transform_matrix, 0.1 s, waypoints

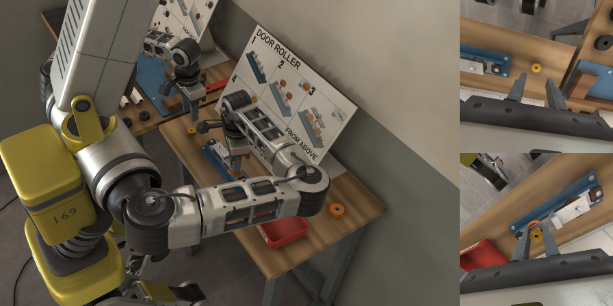R 375 -16 65, 0 0 -100, 37 93 0, 24. L 366 202 87, 0 0 -100, 3 100 0, 38. Base. Camera -83 -646 970, 38 55 -74, 83 -56 1
right matrix: -0.928 0.372 -0.004 0.375 0.372 0.928 0.001 -0.016 0.004 0.000 -1.000 0.065; gripper: 0.024
left matrix: -1.000 0.027 0.000 0.366 0.027 1.000 -0.003 0.202 0.000 -0.003 -1.000 0.087; gripper: 0.038
base: 0.000 0.000 0.000

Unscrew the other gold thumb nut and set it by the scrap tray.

right matrix: -0.878 -0.478 -0.005 0.376 -0.478 0.878 0.004 -0.016 0.002 0.006 -1.000 0.067; gripper: 0.019
left matrix: -1.000 0.020 0.001 0.366 0.020 1.000 0.004 0.202 -0.001 0.004 -1.000 0.087
base: 0.000 0.000 0.001
